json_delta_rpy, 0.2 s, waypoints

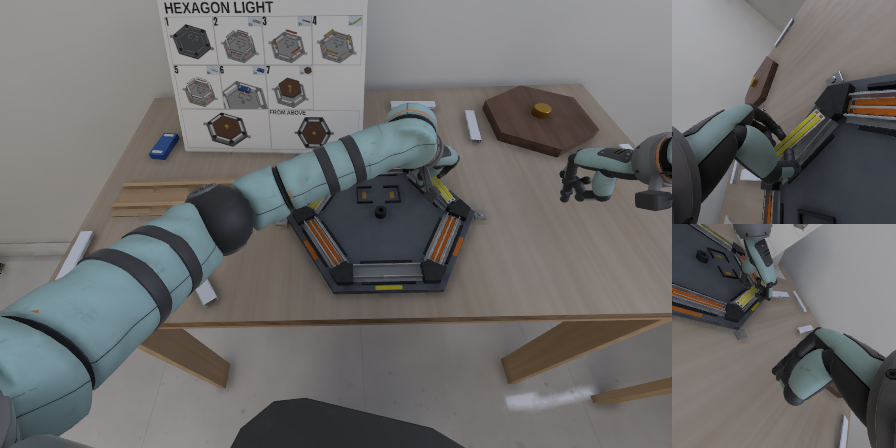R 543 -268 102, 0 0 -100, 84 54 0, 0, tips 18 37 67, 15 39 104, 5 37 62. L 611 -69 33, 19 8 -98, -68 73 -7, 7, tips 14 -24 90, 15 -52 92, 6 -37 59. Base. Head 12 46. Camera 145 15 494, 57 15 -81, 21 -98 -3

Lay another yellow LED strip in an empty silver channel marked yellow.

{"right": {"thumb": {"thumb_x": 0.6, "thumb_y": 0.8, "thumb_z": 0.5}, "index": {"index_x": -0.7, "index_y": 1.5, "index_z": 0.4}, "middle": {"middle_x": -0.2, "middle_y": -0.6, "middle_z": 0.5}}, "left": {"position": {"x": 0.0, "y": -0.4, "z": -2.9}, "rotation": {"roll": -0.8, "pitch": 0.6, "yaw": -1.0}, "grip": 0.08, "thumb": {"thumb_x": -0.1, "thumb_y": -0.7, "thumb_z": -0.5}, "index": {"index_x": -0.1, "index_y": 1.7, "index_z": -0.7}, "middle": {"middle_x": 0.0, "middle_y": 0.0, "middle_z": -0.1}}, "base": {"forward": 0.0, "left": -0.1, "turn_left": 0.0}}
